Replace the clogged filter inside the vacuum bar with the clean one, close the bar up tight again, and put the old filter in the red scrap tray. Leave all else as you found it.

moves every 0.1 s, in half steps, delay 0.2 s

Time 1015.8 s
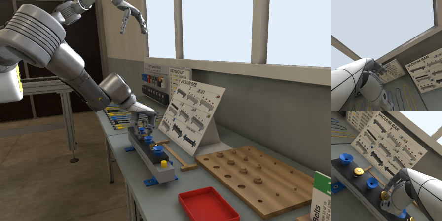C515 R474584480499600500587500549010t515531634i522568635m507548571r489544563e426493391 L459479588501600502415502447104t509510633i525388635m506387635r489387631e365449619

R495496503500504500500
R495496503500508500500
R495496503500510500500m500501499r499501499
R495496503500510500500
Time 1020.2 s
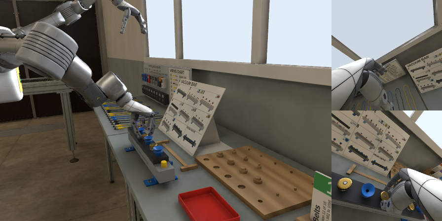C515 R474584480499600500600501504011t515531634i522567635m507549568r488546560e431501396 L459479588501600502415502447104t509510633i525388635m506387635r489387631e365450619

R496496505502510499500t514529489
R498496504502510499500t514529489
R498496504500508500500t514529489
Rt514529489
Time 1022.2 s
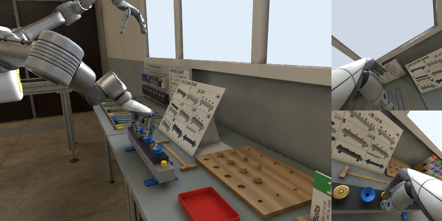C515 R474584480499600500599501488011t515531634i516568635m507549568r488546560e433505398 L459479588501600502415502447104t509510633i525388635m506387635r489387631e365450619

R497496499500506500500t514529489
Rt513529489e508500509
R498496501500504500500t513529489
R498496501500504500500t513529489
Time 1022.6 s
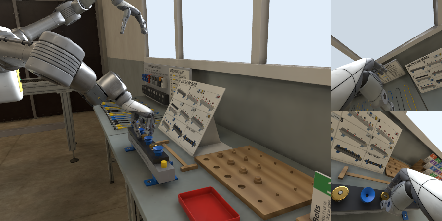C515 R474584480499600501599501486011t515531634i516568635m507549568r488546560e434506399 L459479588501600502415502447104t509510633i525388635m506387635r489387631e365450619

R498496501499506498500t513529489
Rt513529489
R498496501500504500500t513529489
R498496501500504500500t513529489
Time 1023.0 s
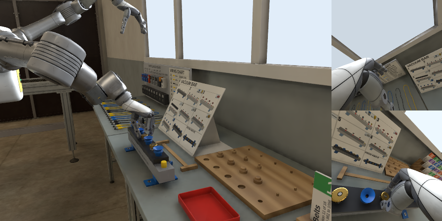C515 R474584480500600500599500484011t515531634i516568635m507549568r488546560e434506399 L459479588501600502415502447104t509510633i525388635m506387635r489387631e365450619

R498496501500504500500t513529489
R497498499500500500500t513529489
Rt513529489
Rt513529489
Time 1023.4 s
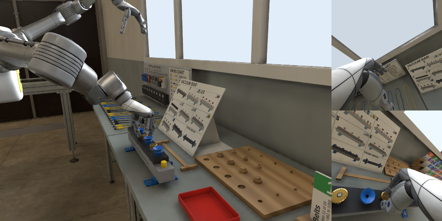C515 R474584480499600500599501483011t515531634i516568635m507549568r488546560e434506399 L459479588501600502415502447104t509510633i525388635m506387635r489387631e365449619

Rt513529489
Rt513529489
Rt510522493i503481493
Rt504508498i501493498
Rt500499500i500501500
hold
Ri500501500
Rt500500499
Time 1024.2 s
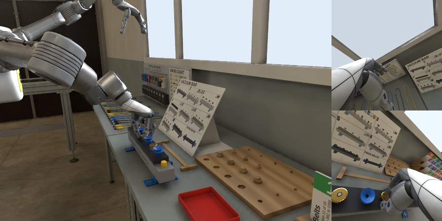C515 R474584480499600500599501483014t515529634i516570635m507549568r488546560e434506399 L459479588501600502415502447104t509510633i525388635m506387635r489387631e365449619

Rt500498500i500502500
Rt499494500i500507500m500499504r500499503
Rm500499506r500499506
Rt500497500i500504500m500500506
Rm499500507r501499506
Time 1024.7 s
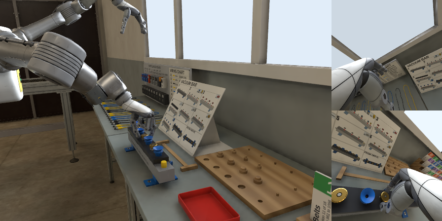C515 R474584480499600500599501483021t514524634i516576635m507548571r488545563e434506399 L459479588501600502415502447104t509510633i525388635m506387635r489387631e365449619

Rt500501500m499500506r501499505
Rm500500502r501499505
Rm500500502
Rm500500502
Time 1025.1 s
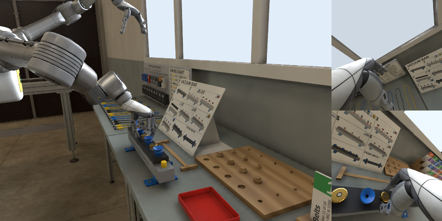C515 R474584480499600500599501483022t514524634i517577635m507547578r489544570e434506399 L459479588501600502415502447104t509510633i525388635m506387635r489387631e365449619

hold
hold
Rm500500501
hold
R497496502
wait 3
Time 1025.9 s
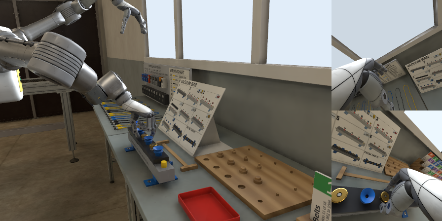C515 R474584480499600500599501483022t514524634i517577635m507547580r490544571e434506399 L459479588501600502415502447104t509510633i525388635m506387635r489387631e365449619

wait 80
R497496502
R497494502
R498488501500498500500
R499482498
R497476499500494500500
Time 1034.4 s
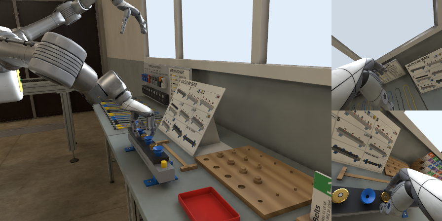C515 R474583481499600500599501483022t514524634i517577635m507547580r490544571e434506399 L459479588501600502415502447104t509510633i525388635m506387635r489387631e365449619

R496472501500488500500
R497466502500484500500
R497466502500480500500
R492468510500476500500
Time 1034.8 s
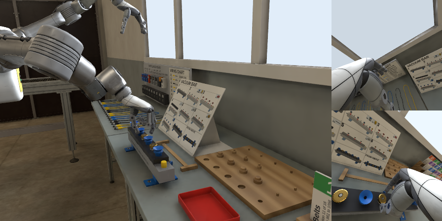C515 R474578481499600500600501491022t514524634i517577635m507547580r490544571e433501397 L459479588501600502415502447104t509510633i525388635m506387635r489387631e365449619

R489474520500472500500
R486482529500470500500
R485492537502470499500
R482496541502468499500
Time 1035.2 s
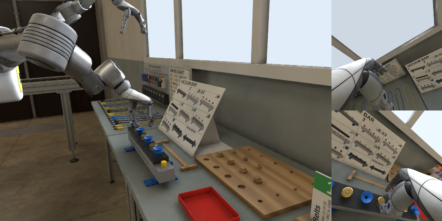C515 R472573484499600500600501510022t514524634i517577635m507547580r490544571e432496396 L459479588501600502415502447104t509510633i525388635m506387635r489387631e365449619

R481498542500468500500
R479496544500468500500
R478498542502470499500
R480498541503470501500
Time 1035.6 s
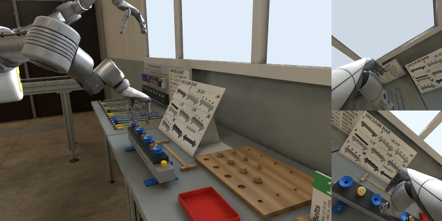C515 R469573493499600499595501532022t514524634i517577635m507547580r490544571e433499398 L459479588501600502415502447104t509510633i525388635m506387635r489387631e365450619

R480498538501472502500
R482498537500478500500e515510519
R482500537500482500500
R484508533500486500500
